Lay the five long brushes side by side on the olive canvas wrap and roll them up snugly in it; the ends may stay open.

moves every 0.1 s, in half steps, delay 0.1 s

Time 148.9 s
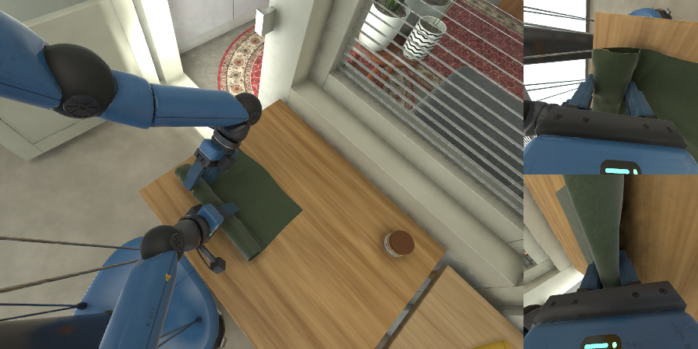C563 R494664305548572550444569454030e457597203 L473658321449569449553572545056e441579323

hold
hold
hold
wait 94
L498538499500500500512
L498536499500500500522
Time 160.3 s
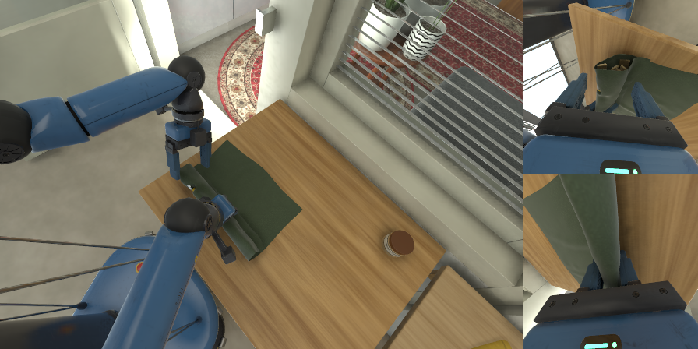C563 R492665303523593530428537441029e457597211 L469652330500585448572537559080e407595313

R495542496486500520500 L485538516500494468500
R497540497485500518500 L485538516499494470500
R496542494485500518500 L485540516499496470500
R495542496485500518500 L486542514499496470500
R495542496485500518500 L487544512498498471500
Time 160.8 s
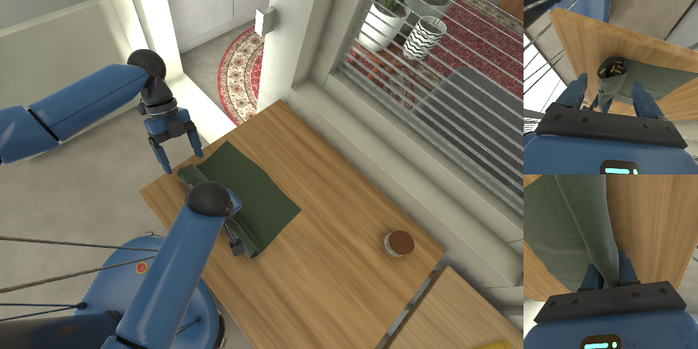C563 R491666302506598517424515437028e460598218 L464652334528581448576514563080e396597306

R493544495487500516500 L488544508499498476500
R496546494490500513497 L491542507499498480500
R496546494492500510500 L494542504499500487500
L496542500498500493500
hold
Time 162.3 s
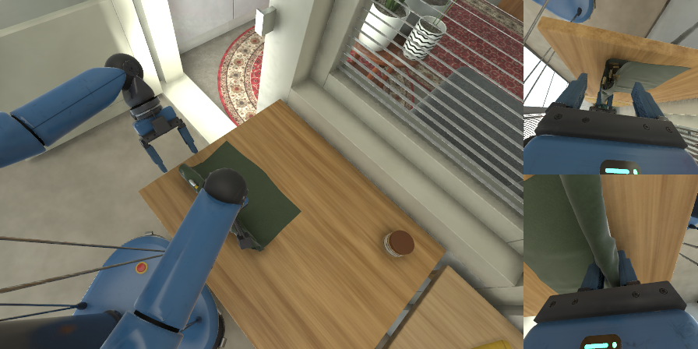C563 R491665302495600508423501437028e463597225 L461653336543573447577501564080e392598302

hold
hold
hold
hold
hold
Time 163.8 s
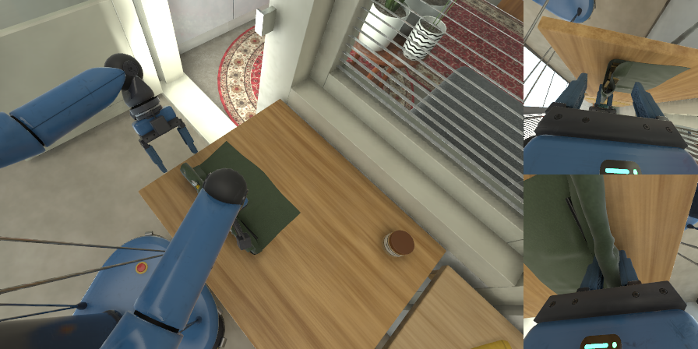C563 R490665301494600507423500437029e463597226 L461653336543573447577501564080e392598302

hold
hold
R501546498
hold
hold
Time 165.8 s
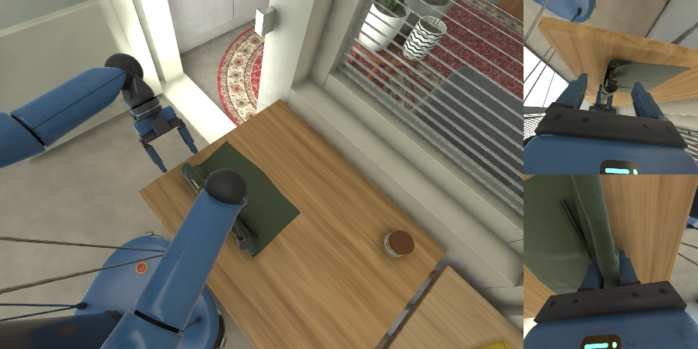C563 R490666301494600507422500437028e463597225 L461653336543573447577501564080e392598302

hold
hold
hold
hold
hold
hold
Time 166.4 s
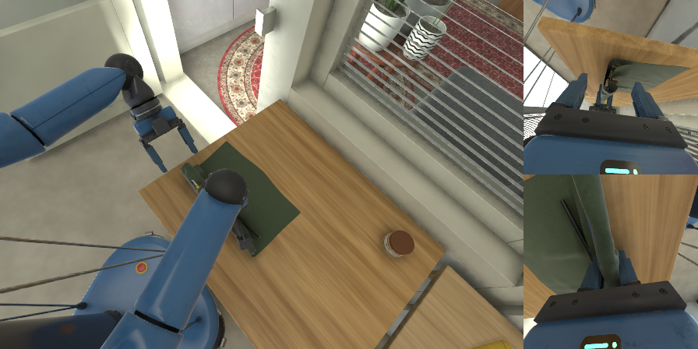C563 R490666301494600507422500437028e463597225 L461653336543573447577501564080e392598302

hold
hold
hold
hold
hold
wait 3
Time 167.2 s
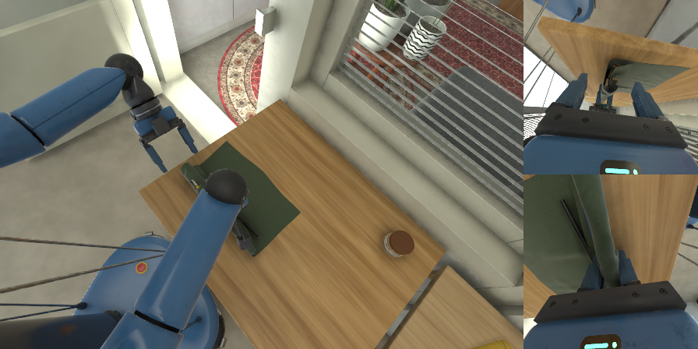C563 R490666301494600507422500437029e463597225 L461653336543573447577501564080e392598302

hold
hold
hold
hold
hold
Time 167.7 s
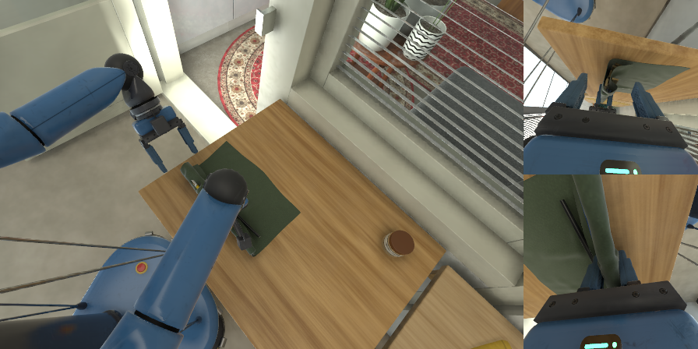C563 R490666301494600507422500437029e463597225 L461653336543573447577501564080e392598302

hold
hold
hold
hold
hold
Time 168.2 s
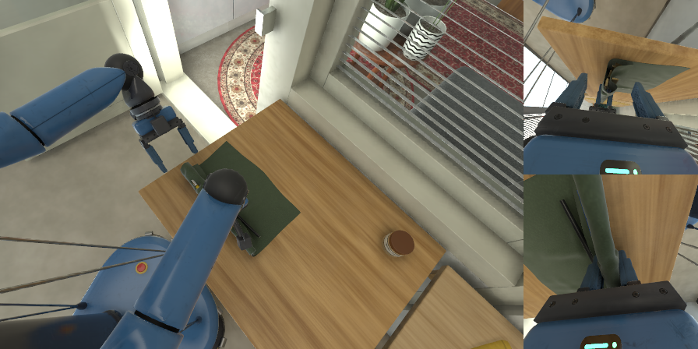C563 R490666301494600507422500437029e463597225 L461653336543573447577501564080e392598302

hold
hold
hold
hold
hold
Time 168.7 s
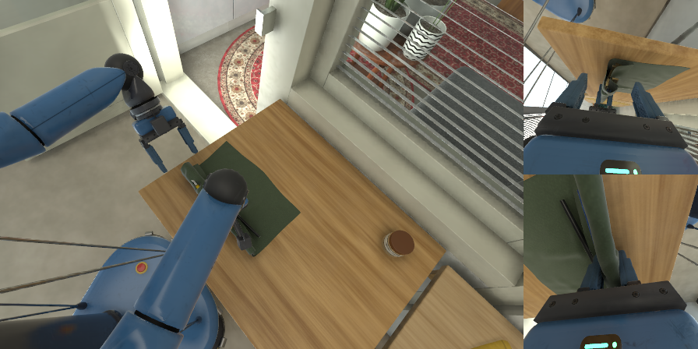C563 R490666301494600507422500437029e463597225 L461653336543573447577501564080e392598302

hold
hold
hold
hold
hold
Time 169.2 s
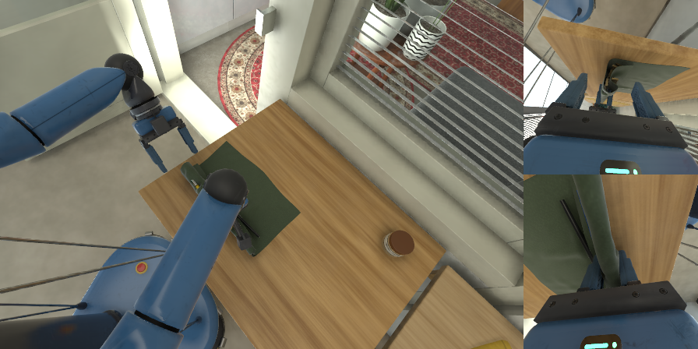C563 R490666301494600507422500437029e463597225 L461653336543573447577501564080e392598302

hold
hold
hold
hold
hold
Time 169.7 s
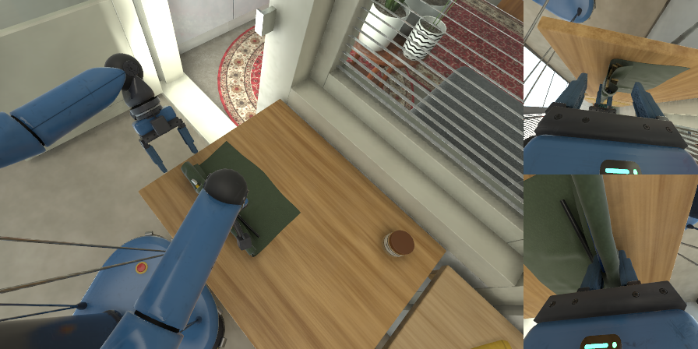C563 R490666301494600507422500437029e463597225 L461653336543573447577501564080e392598302

hold
hold
hold
hold
hold
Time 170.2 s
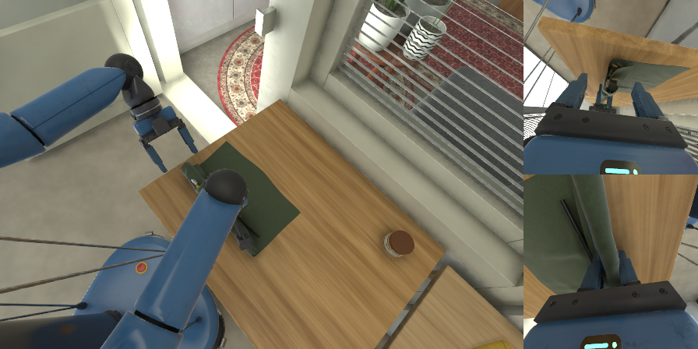C563 R490666301494600507422500437029e463597225 L461653336543573447577501564080e392598302

hold
hold
hold
hold
hold
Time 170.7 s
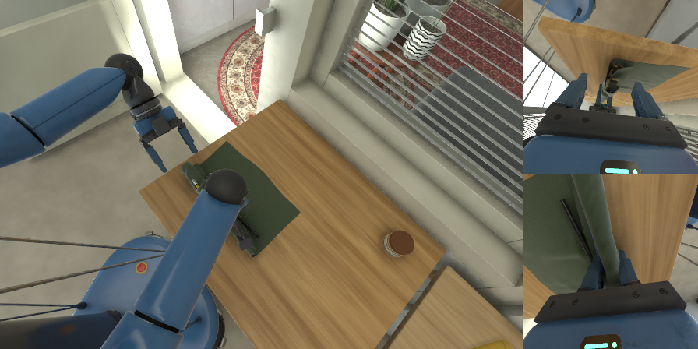C563 R490666301494600507422500437028e463597225 L461653336543573447577501564080e392598302

hold
R502538501508500490500
R503534503514500480500
R503532503520500476500
R505532504524500473500
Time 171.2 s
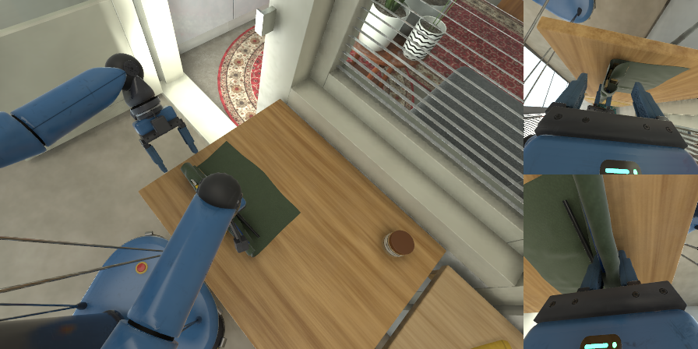C563 R490665301501599512423508437028e461597222 L461653336543573447577501564080e392598302

R504534501524500471500
R501532503524500471515
R503534503524500473506
R503534503524500473515
R500534500520498476500
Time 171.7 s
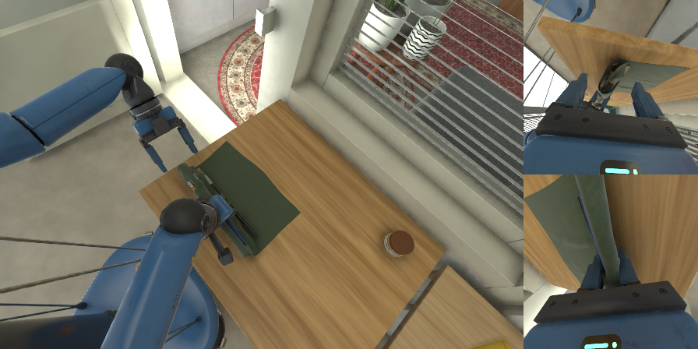C563 R491664302526591533429541443028e457597208 L461653336543573447577501564080e392598302

R495530496516498481519
R490524492511500489500
R485520488504500495504
R482516485497500501500
R479514481493500508500
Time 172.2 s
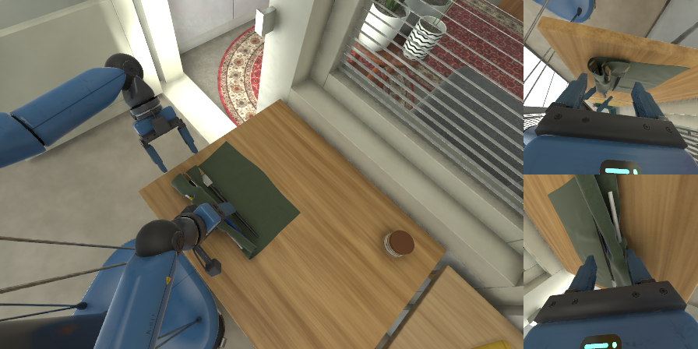C563 R490660301539581544437558448054e457596200 L461653336543573447577501564080e392598302

R482510485488500515500
R487510489484500519500
R493512495482500523500
R496516499480500524505
R499520502480500524500
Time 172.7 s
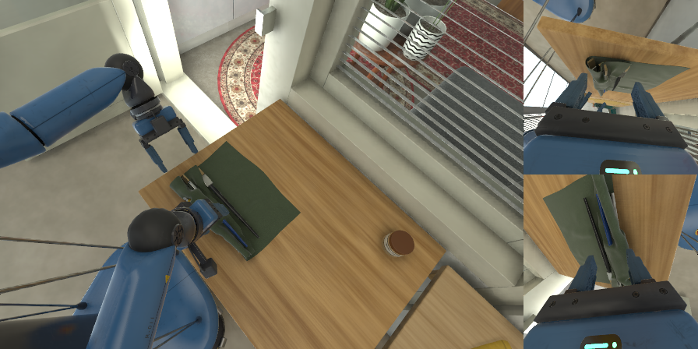C563 R486652297527590534430542442054e456596200 L461653336543573447577501564080e392598302

R503526503483500521500
R507532505487500516497
R507534505492500510500
hold
R500540500497500501508
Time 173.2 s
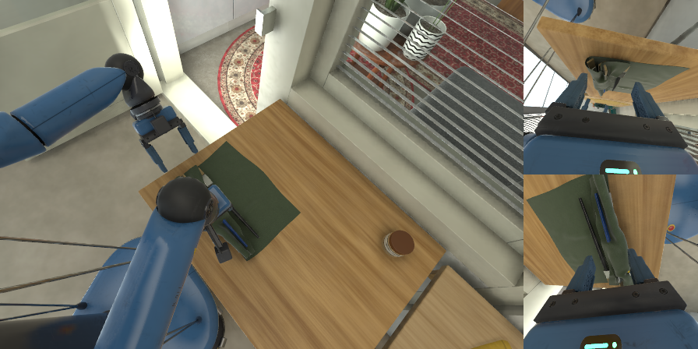C563 R487649298510597521425521438059e457597210 L461653336543573447577501564080e392598302

hold
hold
hold
hold
hold
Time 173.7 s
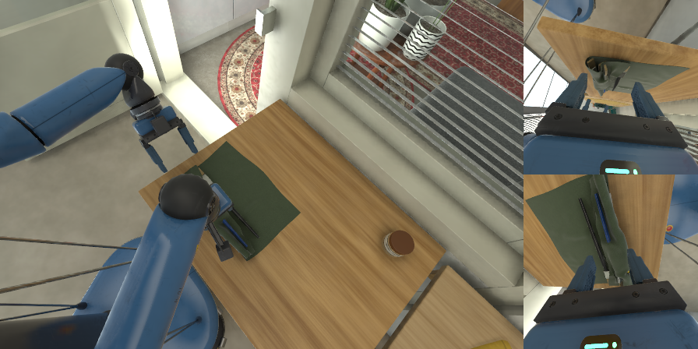C563 R487649298510598520425520438057e457597211 L461653336543573447577501564080e392598302

hold
R506542496497500501497
R514546492492500503500
R521550489487498506500
R527556485484496509500
R529560481481496510497
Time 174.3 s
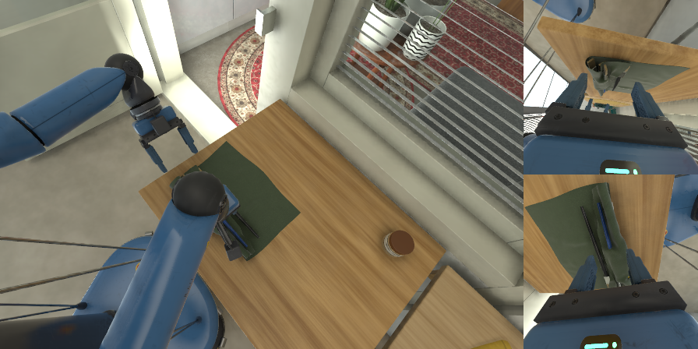C563 R490651296506599513425513436054e458598213 L461653336543573447577501564080e392598302

R529562481482498508500
R523560485487498506497
R514560491490498505500
R507560494495498502497
R503560499
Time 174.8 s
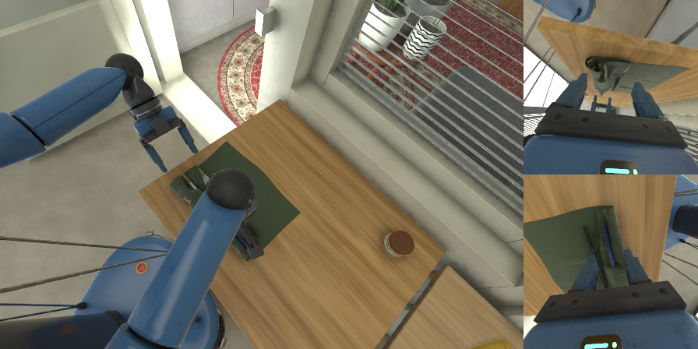C563 R496656293499600500426500433045e461597221 L461653336543573447577501564080e392598302

R500558500500500500497
R500558500
R500554500500500500497
R500550500
R500544500501500498497
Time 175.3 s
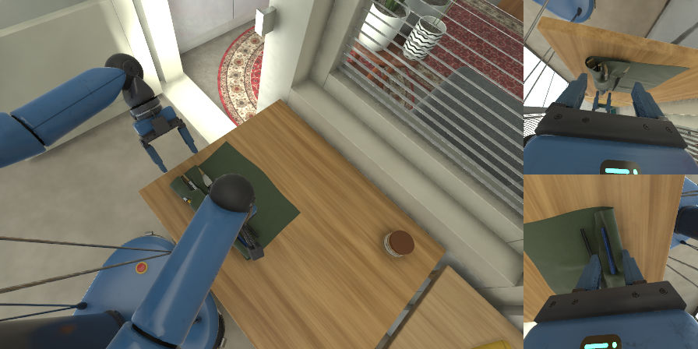C563 R496661293499600500426499433039e461597222 L461653336543573447577501564080e392598302

hold
R498540499500500500497
hold
R500540500500500500497
hold
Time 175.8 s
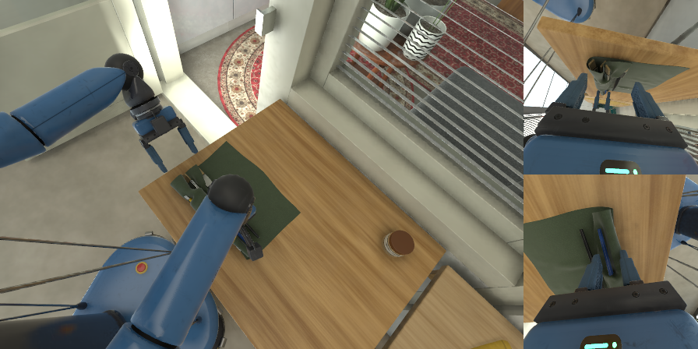C563 R496661292500600500426500433030e461597222 L461653336543573447577501564080e392598302

R500540500500500500497
hold
R500540500500500500497
hold
R500540500500500500497
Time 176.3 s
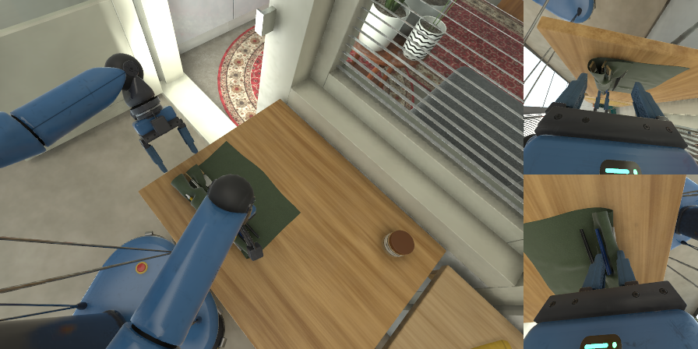C563 R496661292500600500426500433024e461597222 L461653336543573447577501564080e392598302

hold
R500540500500500500497
hold
hold
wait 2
R500538500500500500504
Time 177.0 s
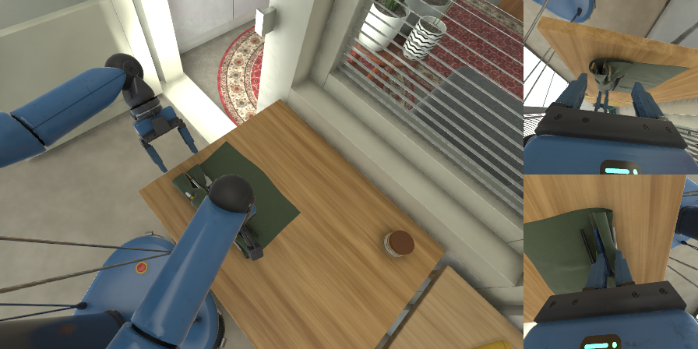C563 R496662292500600500426500433018e461597222 L461653336543573447577501564080e392598302

R502532501
R505528504500500500497
R505530504
hold
R502538501
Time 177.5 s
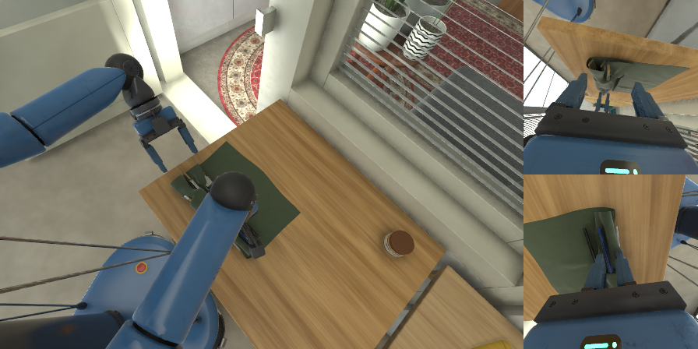C563 R497660293500600500426500433015e462597222 L461653336543573447577501564080e392598302

R502540501
R500546500
R500552500
R500554500
R499556497
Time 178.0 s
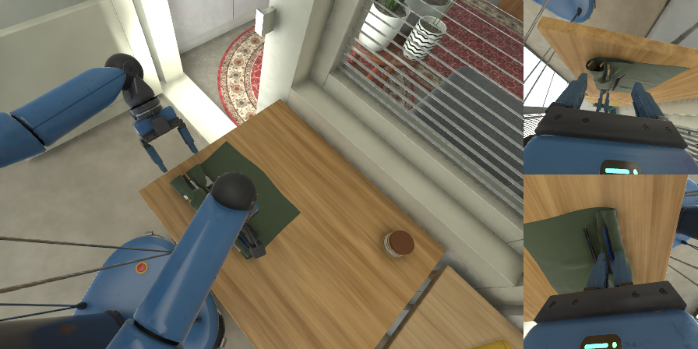C563 R497661293500600500426500433015e462597223 L461653336543573447577501564080e392598302

R501554498
R501552498
hold
R499550497
hold
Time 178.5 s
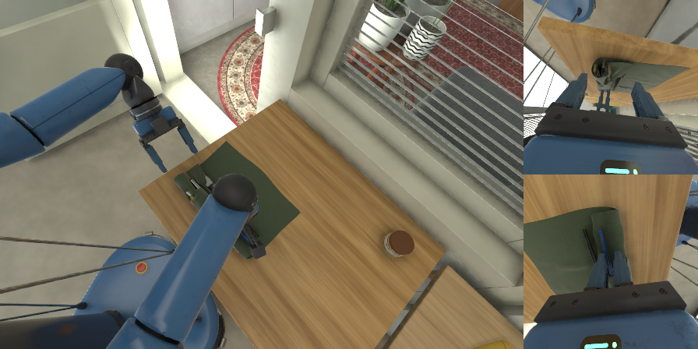C563 R497662293500600500426500433015e462597223 L461653336543573447577501564080e392597302

hold
hold
hold
hold
hold
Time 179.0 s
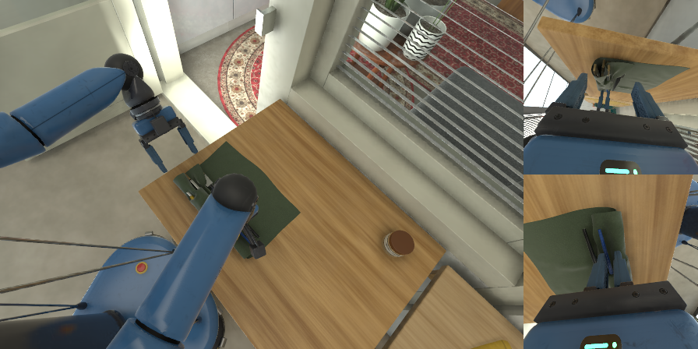C563 R497662293499600500426500433015e462597223 L461653336543573447577501564080e392598302

hold
hold
hold
hold
hold
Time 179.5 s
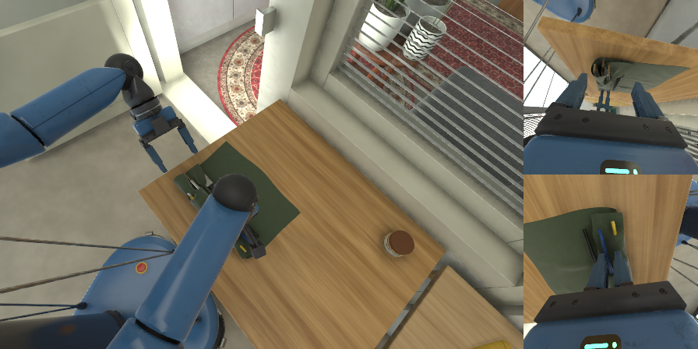C563 R497662293499600500426500433015e462597223 L461653336543573447577501564080e392598302

hold
hold
hold
hold
hold
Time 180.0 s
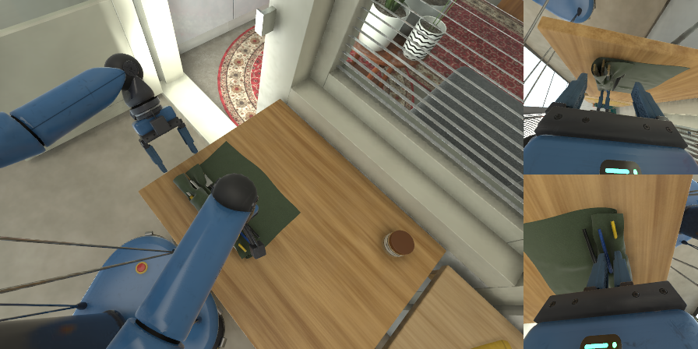C563 R497662293499600500426500433015e462597223 L461653336543573447577501564080e392598302

hold
hold
hold
hold
hold
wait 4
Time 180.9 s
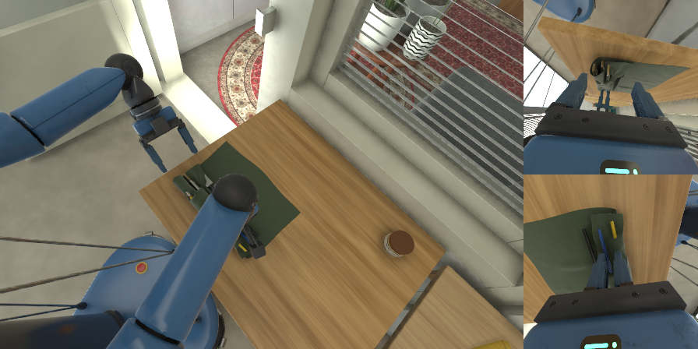C563 R497662293499600500426499433015e462597223 L461653336543573447577501564080e392598302

hold
hold
hold
hold
hold
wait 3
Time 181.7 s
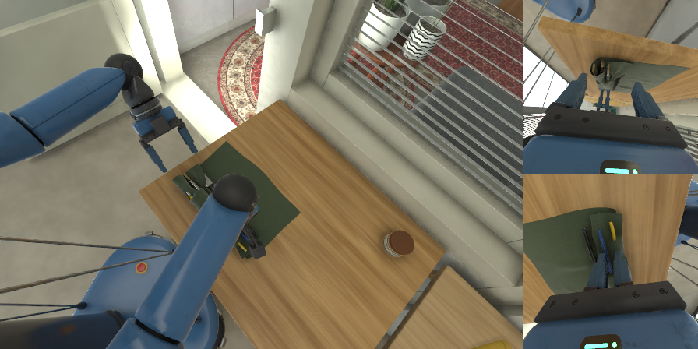C563 R497662293499600500426500433015e462597223 L461653336543573447577501564080e392598302

hold
hold
hold
hold
hold
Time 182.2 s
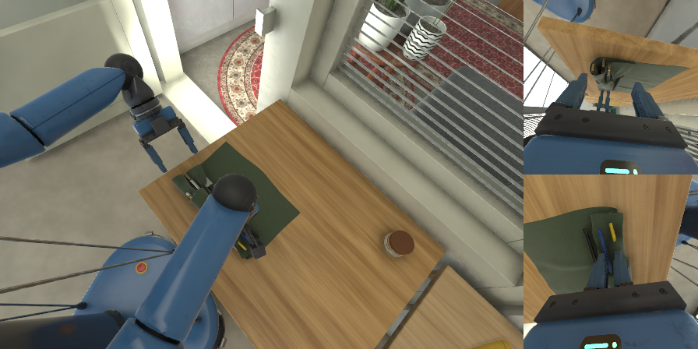C563 R497662293499600500426500433015e462597223 L461653336543573447577501564080e392598302

hold
hold
hold
hold
hold
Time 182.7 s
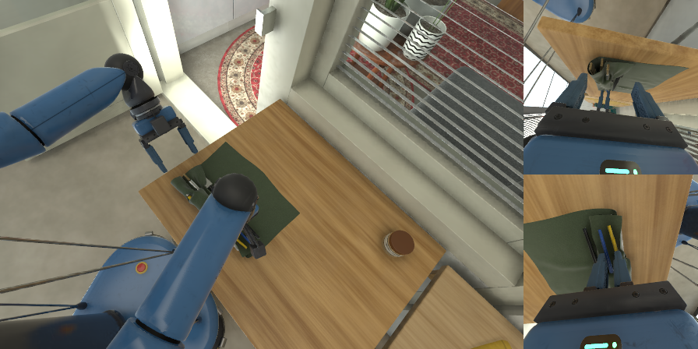C563 R497662293499600500426500433015e462597223 L461653336543573447577501564080e392598302

hold
hold
hold
hold
hold
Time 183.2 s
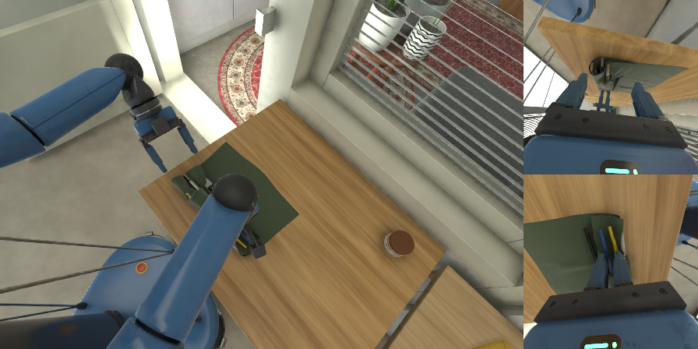C563 R497662294499600500426500433015e462597223 L461653336543573447577501564080e392598302

hold
R499540497
R500530496500502500506
R499518497
R499510497501502498507
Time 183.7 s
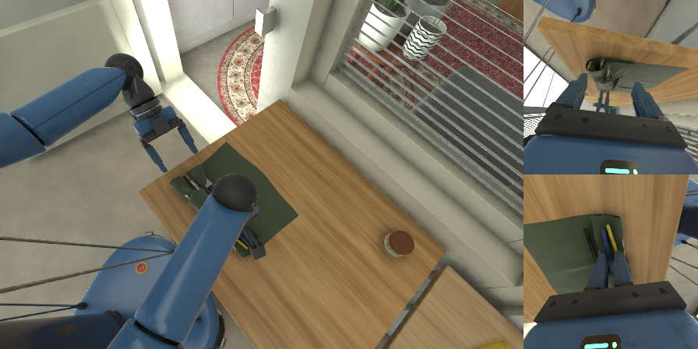C563 R497661293499600500425500433015e462597223 L461653336543573447577501564080e392598302

R505514493
R510522487500504500507
R515526482
R520528478500504500505
R522532476498504499500
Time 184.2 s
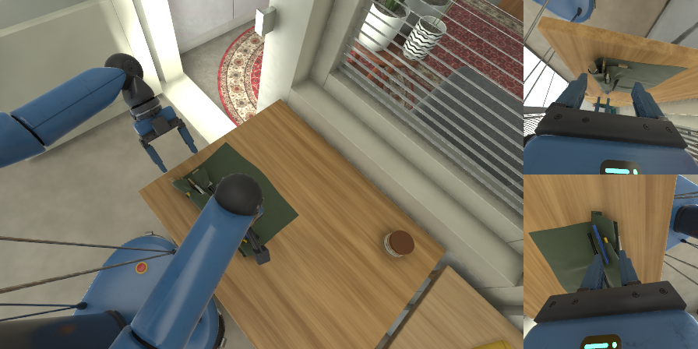C563 R500655290500600501424500435034e461598220 L461653336543573447577501564080e392598302

R520534476
R520540476501500503500
R518544475503500503505
R520548476505500504500
R520550478505500504500
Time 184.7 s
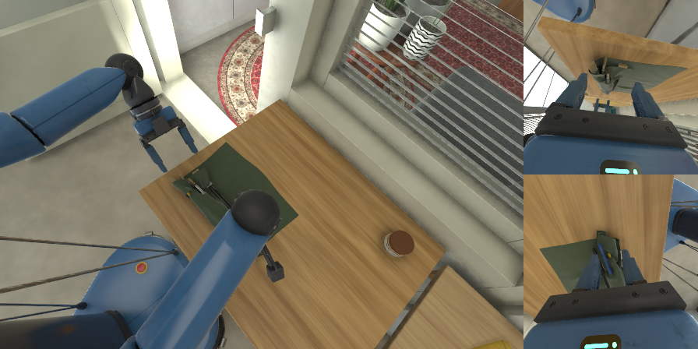C563 R505655283498600502423500436039e460598218 L461653336543573447577501564080e392598302

R515548482505500504500
R509546488504500501500
R505544493
R501542498502500501500
hold
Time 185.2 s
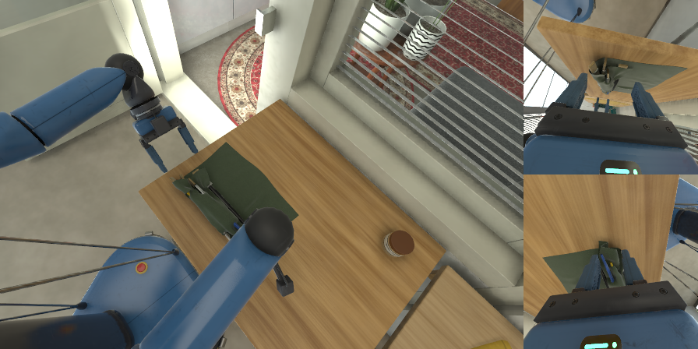C563 R508657279496600505423500436039e459598216 L461653336543573447577501564080e392598302

hold
hold
hold
hold
hold
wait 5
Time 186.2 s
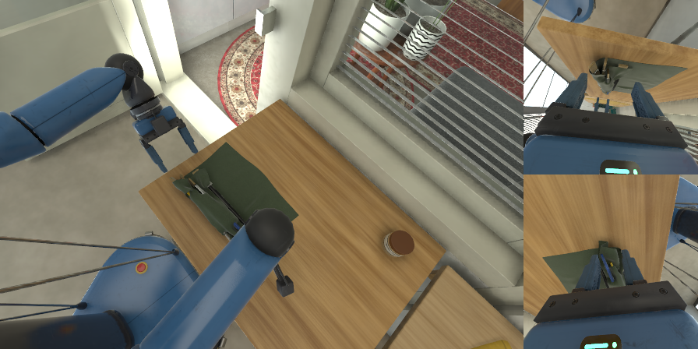C563 R508657280495600506423500436039e459598216 L461653336543573447577501564080e392598302

hold
hold
hold
hold
hold
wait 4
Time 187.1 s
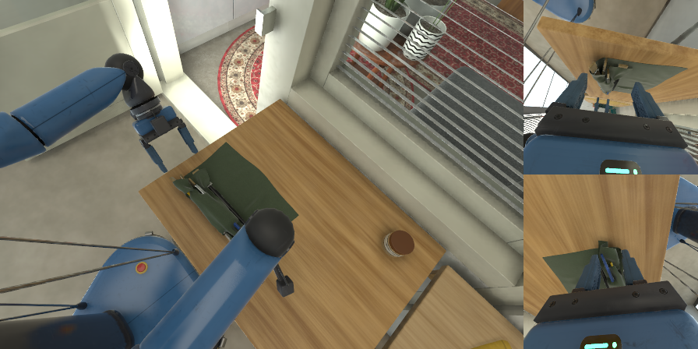C563 R508657280495600506423500436039e459598216 L461653336543573447577501564080e392598302

hold
hold
hold
hold
hold
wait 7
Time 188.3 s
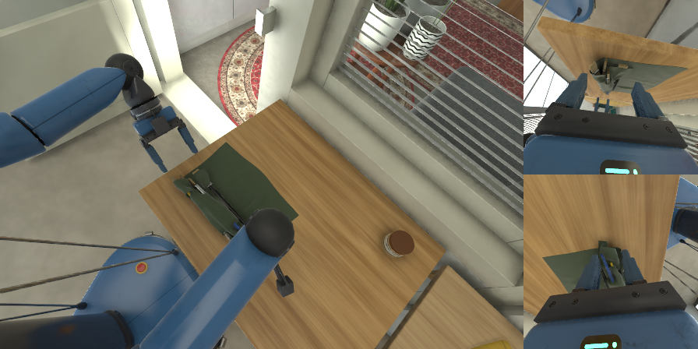C563 R508657280495600506423500436039e459598216 L461653336543573447577501564080e392598302

hold
hold
hold
hold
hold
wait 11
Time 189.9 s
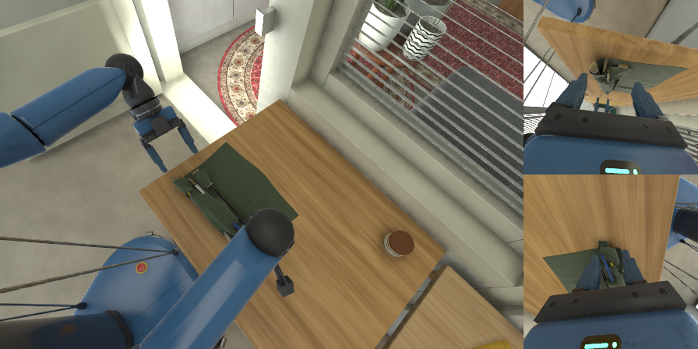C563 R508657280495600506423500436039e459598216 L461653336543573447577501564080e392598302

hold
hold
hold
R505542498498500499504 L498538499504500501495
R510546495498500499509 L495538496509500506483
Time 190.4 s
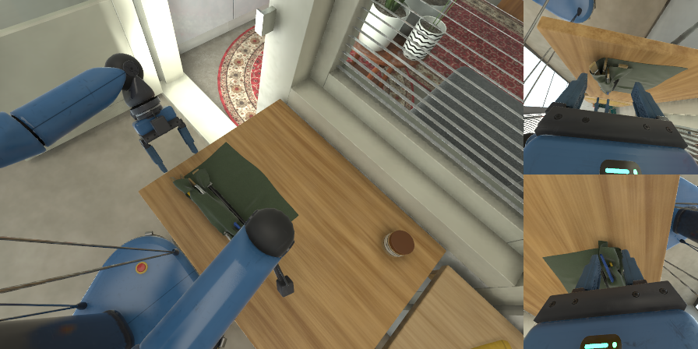C563 R508657280495600506423500436039e459598216 L461653336543573447577501564080e392598302

R513550494 L490538492513500510500
R514554492498500499513 L487538489516500513470
R512556492 L484540485519500516500
R509558493 L485540483521500519486
R506558496499500497500 L486538486519500516500
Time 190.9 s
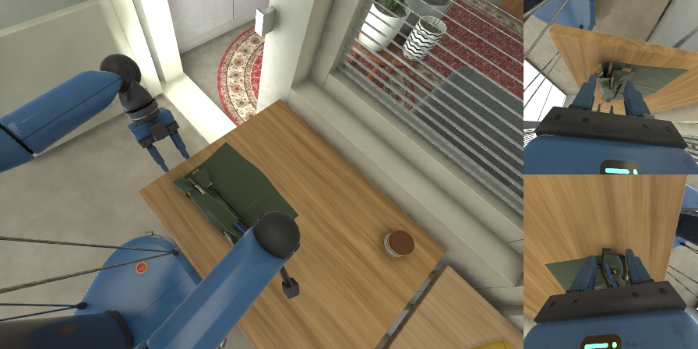C563 R512660278496600504423499436052e460598218 L459652334535583458577500564050e388597297

R503558499 L487538489518500515494
R500560500 L491544490518500515500
R500562500499500497500 L494548489518500514494
R500556500 L494552487518500514500
R500550500498500499478 L495554485518500515496
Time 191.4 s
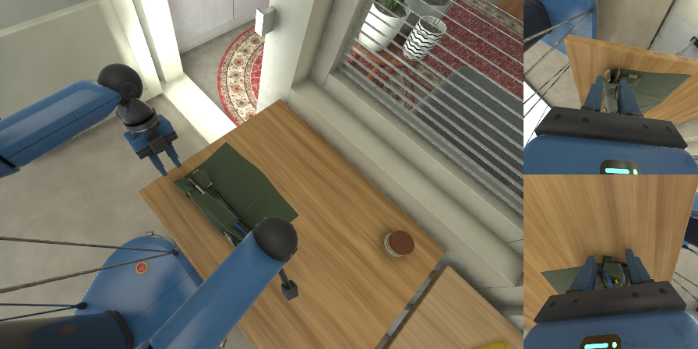C563 R512666277497600503423500436052e460598218 L456653330522594474577500564028e383597293

R500546500 L496554488516500515500
R500542500500500500460 L497552490515500512500
R500540500500500500460 L498550493512502509500
R500538500500500500460 L500546496507502505500
R498538499500500500462 L499542497
